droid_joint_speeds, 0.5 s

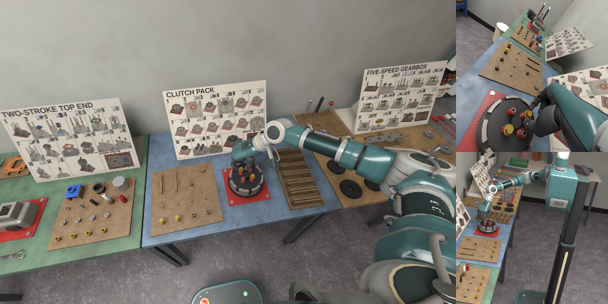R joints 51 53 -73 93 93 -49 -48, 504 -143 904, 0 -1 -100, 26 97 -1, 9, tips 14 29 125, 15 64 125, 6 42 72, -10 41 63, -21 39 58. Torso joints 815. Base. Head -11 53. Camera 126 -19 1528, 59 -11 -80, -19 -98 0

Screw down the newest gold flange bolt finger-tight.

[0.29, -0.53, -0.10, -0.77, 0.32, -1.24, -1.84, 0.90, 0.000, 0.000, 0.000, 0.000, 0.000, 0.000, 0.001, 0.001, 0.003, 0.000, 0.000, 0.006, -0.001, 0.000, 0.002, 0.002, 0.000, 0.000, 0.000, 0.00, 0.00]
